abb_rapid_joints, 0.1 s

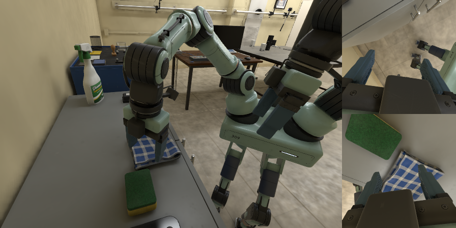R joints 28 28 34 75 -42 78 10, 424 -326 84, -4 -9 -100, -1 -100 9, 74. L joints -31 17 18 98 -22 62 -30, 293 -81 182, 10 -24 -97, -99 -13 -7, 94. Torso joints 280. Camera 673 -137 382, -76 -37 -53, -46 89 4
T_ROB_R: MoveAbsJ [27.9,27.9,34.1,75.2,-41.6,78.5,10.3], vmax, fine, tool0;
T_ROB_R: g_MoveTo 74.5;
T_ROB_L: MoveAbsJ [-30.5,17.0,17.7,97.9,-21.5,62.1,-30.0], vmax, fine, tool0;
T_ROB_L: g_MoveTo 93.8;
Set_torso [280.1];

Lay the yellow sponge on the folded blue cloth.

T_ROB_R: MoveAbsJ [29.3,31.2,37.6,70.5,-42.4,79.1,-12.3], vmax, fine, tool0;
T_ROB_R: g_MoveTo 78.0;
